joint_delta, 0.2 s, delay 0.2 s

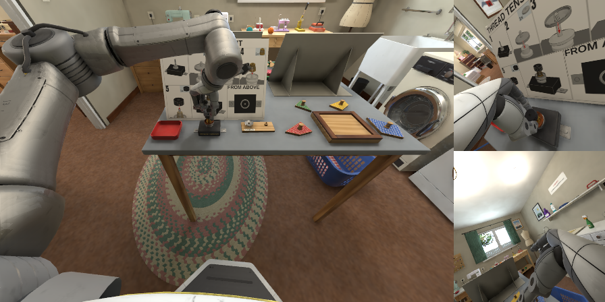R joints 6 54 86 119 -100 90 -126, 335 -562 1106, 86 44 -26, 51 -76 40, 71, tips 9 -10 133, 17 108 136, 7 47 80, -11 44 71. L joints 96 46 -71 97 -110 111 -68, 606 110 876, 0 -1 -100, -68 -74 1, 10, tips 16 -33 134, 16 -70 135, 7 -47 74, -11 -44 65. Torso joints 480. Base. Head 5 46. Camera 134 4 1180, 69 6 -72, 8 -100 0

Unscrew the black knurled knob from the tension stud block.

R500501500501501500501501t500500500i500505499m500500501r500500500 L637409238280798526880490t501485496i502515496m500500495r500498496 B500500500
